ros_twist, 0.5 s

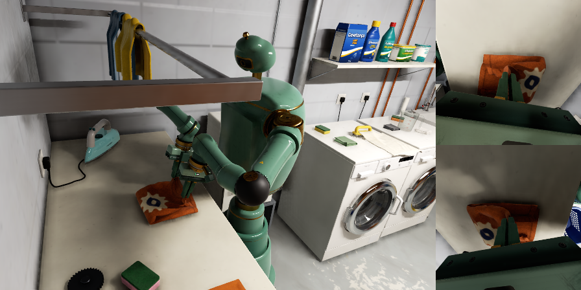R 371 -15 986, 27 9 -96, -96 -7 -28, 2. L 373 126 986, 28 -7 -96, 96 -5 28, 4. Base. Camera 686 967 1638, -41 -80 -44, -91 41 9

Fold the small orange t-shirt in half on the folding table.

right_twist: {linear: {x: -0.066, y: 0.002, z: -0.044}, angular: {x: -0.01, y: 0.03, z: 0.02}}
right_gripper: {position: 0.000}
left_twist: {linear: {x: -0.063, y: -0.003, z: -0.044}, angular: {x: 0.01, y: 0.02, z: -0.03}}
left_gripper: {position: 0.001}
cmd_vel: {linear: {x: 0.000, y: 0.000}, angular: {z: 0.000}}
